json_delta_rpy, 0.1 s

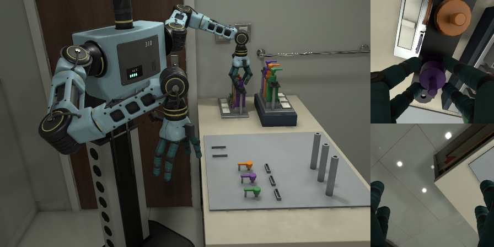R 471 -231 247, 0 0 -100, 0 100 0, 112, tips 19 -66 131, 19 66 131, -19 66 131, -19 -66 131. L 157 628 174, 0 -1 -100, 57 82 0, 25, tips 19 20 131, 19 -21 131, -19 -20 131, -19 21 131. Base. Camera 980 -804 720, -58 69 -43, 78 63 -4

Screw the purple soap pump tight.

{"left": {"rotation": {"roll": 0.0, "pitch": 0.0, "yaw": 6.9}, "grip": 0.20}}
